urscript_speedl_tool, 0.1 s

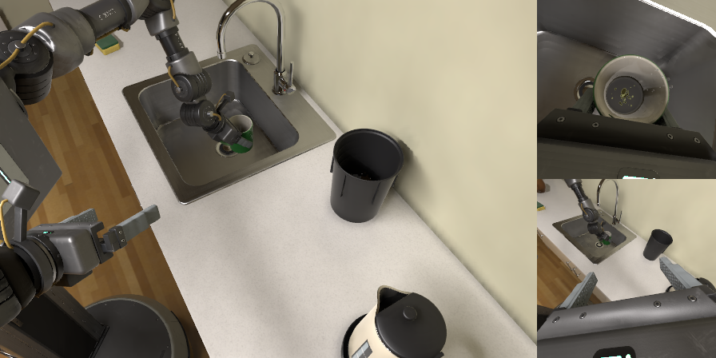R -215 504 314, 40 50 77, 89 -40 -21, 110. L -92 961 890, 49 80 35, 58 0 -81, 77. Camera 1846, 0 80 60, 100 1 0

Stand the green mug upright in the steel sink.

speedl(in_tool([0.000, 0.000, 0.000, 0.00, 0.00, 0.00]), a=5) # right
rq_move(0) # right
speedl(in_tool([-0.105, 0.000, 0.142, 0.00, 0.00, 0.00]), a=5) # left
rq_move(101) # left
